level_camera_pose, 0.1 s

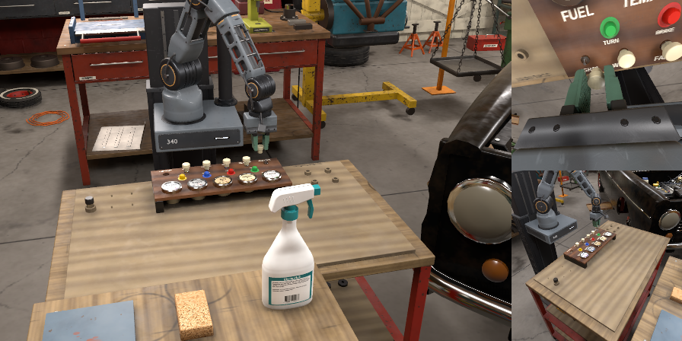R 11 715 1594, 0 100 -1, -98 -1 -22, 22. Base. Camera 845, 0 45 89, 100 0 0
R503679649500600499402499478022 B500500500

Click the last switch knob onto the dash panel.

R507682649500600499402500478010
